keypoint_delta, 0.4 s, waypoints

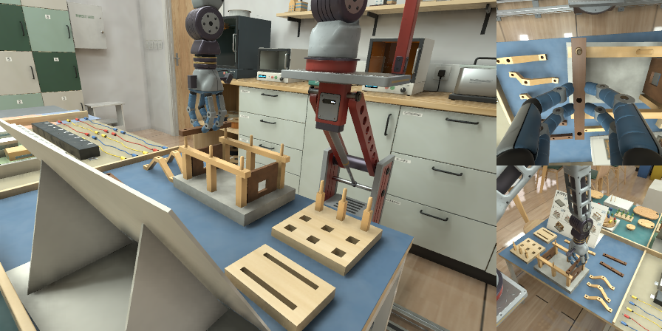R -109 188 781, 0 100 0, 73 0 -68, 11, tips 18 -13 146, 18 14 146, -18 13 146, -18 -14 146. Base. Camera 356, 1 36 93, 100 -3 0

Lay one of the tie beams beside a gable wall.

R499505499509499493492499508t500525486i500464478m500464478r500534480
